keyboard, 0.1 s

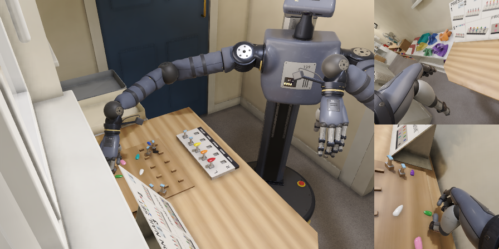R -285 821 838, 0 100 -1, -14 -1 -99, 12, tips 17 27 106, 17 66 108, 7 43 74, -10 40 66, -22 39 60. L 391 597 720, 0 100 0, 18 0 98, 96, tips 15 12 123, 21 -106 124, 4 -106 125, -13 -107 122, -28 -104 102. Base. Camera 873, -1 59 81, 100 2 0

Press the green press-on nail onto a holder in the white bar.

R> f12
